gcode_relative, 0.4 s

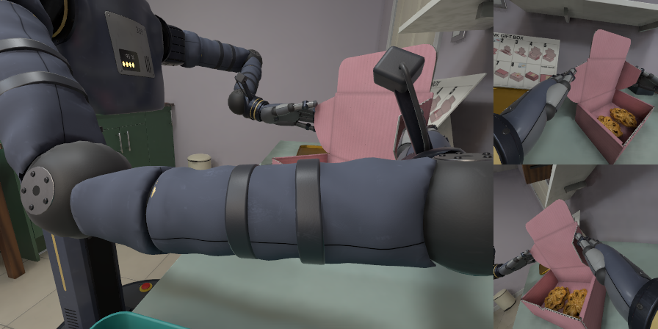R 594 -119 921, -41 85 -34, 81 51 29, 30, tips 57 103 75, 25 143 98, 4 153 102, -18 145 98, -40 123 86. L 483 109 916, 45 -64 -62, -89 -30 -34, 29, tips 56 -104 74, 26 -141 100, 5 -153 102, -18 -144 98, -39 -121 88. Base. Camera 496 -507 1011, -22 94 -27, 97 24 1

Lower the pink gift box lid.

T1 G91 G1 X-10.2 Y2.9 Z-1.1 A-0.7 B-0.9 C-0.1 S28.3
T1 M100 (thumb) -2.1 1.0 -0.3
T1 M100 (index) 0.5 0.4 -1.1
T1 M100 (little) 0.0 1.4 -1.4
T2 G91 G1 X-7.8 Y-7.7 Z0.2 A0.1 B0.1 C-1.6 S29.4
T2 M100 (thumb) -1.2 0.6 -0.2
T2 M100 (index) 0.5 -2.2 -3.4
